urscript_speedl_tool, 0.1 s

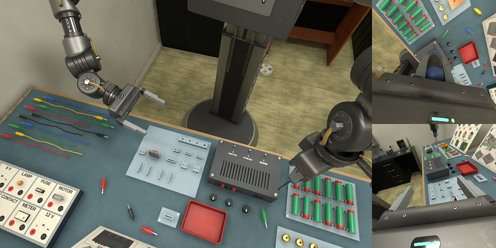R -114 555 372, 89 26 -39, -40 0 -92, 110. L 255 475 160, 0 100 0, -90 0 -43, 29. Base. Camera 719, -1 85 53, 100 2 0

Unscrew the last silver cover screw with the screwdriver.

speedl(in_tool([0.000, 0.000, 0.000, 0.00, 0.00, 0.00]), a=5) # right
rq_move(0) # right
speedl(in_tool([-0.032, -0.021, 0.006, 0.02, -0.05, 0.68]), a=5) # left
rq_move(255) # left
set_base([0.000, 0.000, 0.00])
